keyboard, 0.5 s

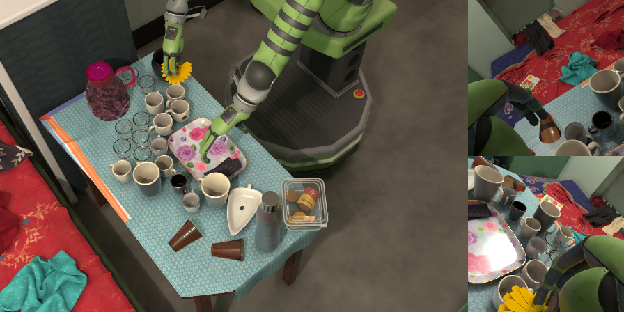R -202 1332 1172, -1 100 0, -34 0 -94, 27, tips 15 20 147, 23 62 144, 6 63 145. L -41 1250 819, 0 100 0, 78 0 63, 118, tips 15 27 141, 23 -110 144, 6 -110 144. Camera 2116, -1 85 53, 100 2 0

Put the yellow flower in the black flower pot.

R> a43 r7 w97 e4 x15
